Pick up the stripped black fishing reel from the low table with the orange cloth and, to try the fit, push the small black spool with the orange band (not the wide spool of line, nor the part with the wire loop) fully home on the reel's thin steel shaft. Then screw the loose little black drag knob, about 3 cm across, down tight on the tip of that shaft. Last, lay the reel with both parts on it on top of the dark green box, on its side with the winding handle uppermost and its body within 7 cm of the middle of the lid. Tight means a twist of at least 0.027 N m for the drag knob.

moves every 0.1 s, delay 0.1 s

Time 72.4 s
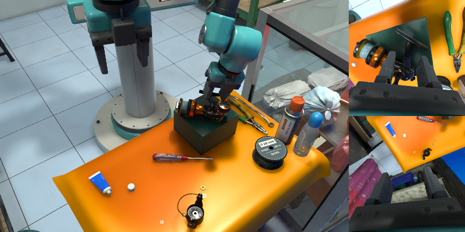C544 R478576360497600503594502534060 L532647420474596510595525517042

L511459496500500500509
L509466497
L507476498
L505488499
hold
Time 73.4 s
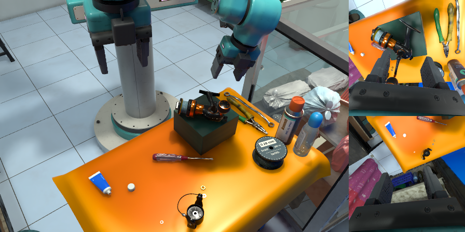C544 R478576360497600503594502534060 L537626418473596510595525516060

hold
hold
hold
hold
hold
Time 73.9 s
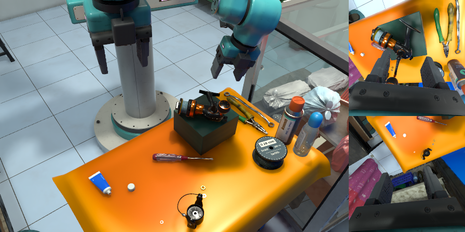C544 R478576360497600503594502534060 L537626418474596510595525516060

done
